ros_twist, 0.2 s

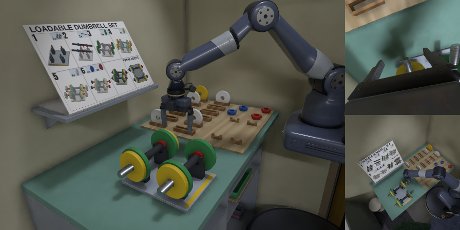R 513 340 122, 1 1 -100, -100 1 -1, 110. Base. Camera 25 1067 517, 53 -76 -37, -83 -56 -3

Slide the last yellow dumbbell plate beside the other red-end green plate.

twist: {linear: {x: 0.021, y: -0.163, z: 0.101}, angular: {x: -0.01, y: 0.01, z: 0.00}}
gripper: {position: 0.110}
cmd_vel: {linear: {x: 0.000, y: 0.000}, angular: {z: 0.00}}
